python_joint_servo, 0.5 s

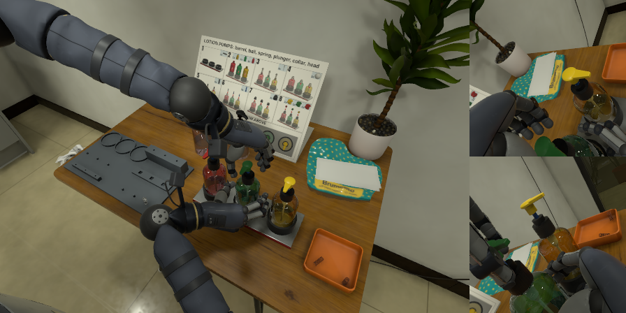R joints 14 -1 -55 100 -68 -108 153, 496 -79 83, 93 -13 -35, -14 -99 0, 72, tips 15 3 124, 23 90 126, 7 90 125, -10 40 66, -21 39 60. L joints 112 14 -118 103 77 -36 50, 499 -78 166, 0 1 -100, -64 76 1, 52, tips 15 -13 125, 21 -80 125, 4 -80 125, -13 -81 122, -27 -83 109. Torso joints 624. Base. Camera 136 -197 604, 64 27 -72, 37 -93 -1
right.servo_j([0.240, -0.024, -0.955, 1.741, -1.181, -1.887, 2.669])
right.gripper.move(0.072)
right.move_thumb(0.015, 0.003, 0.124)
right.move_index(0.023, 0.090, 0.126)
right.move_middle(0.007, 0.090, 0.125)
right.move_ring(-0.010, 0.040, 0.066)
right.move_little(-0.021, 0.039, 0.060)
left.servo_j([1.953, 0.240, -2.051, 1.793, 1.352, -0.632, 0.872])
left.gripper.move(0.052)
left.move_thumb(0.015, -0.013, 0.125)
left.move_index(0.021, -0.080, 0.125)
left.move_middle(0.004, -0.080, 0.125)
left.move_ring(-0.013, -0.081, 0.122)
left.move_little(-0.027, -0.083, 0.109)
torso.move(0.624)
base.move(0.000, 0.000, 0.000)

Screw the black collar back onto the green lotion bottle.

right.gripper.move(0.051)
right.move_thumb(0.015, 0.015, 0.124)
right.move_index(0.023, 0.080, 0.126)
right.move_middle(0.006, 0.078, 0.125)
right.move_ring(-0.010, 0.041, 0.065)
right.move_little(-0.022, 0.039, 0.059)
left.servo_j([1.895, 0.232, -2.071, 1.786, 1.253, -0.616, 0.929])
left.move_thumb(0.015, -0.013, 0.124)
